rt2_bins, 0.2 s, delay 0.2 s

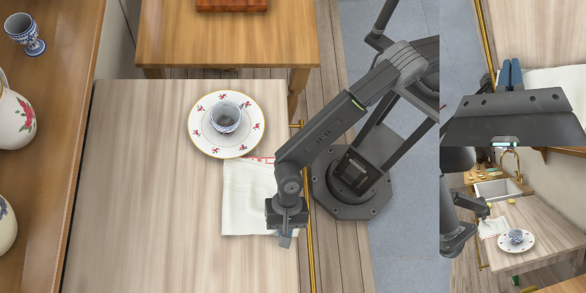R 622 -5 31, 33 36 -87, 74 -67 0, 2. Camera 862 46 1039, -27 -30 -92, -72 70 -2

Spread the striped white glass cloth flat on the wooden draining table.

0 126 130 128 128 128 128 212
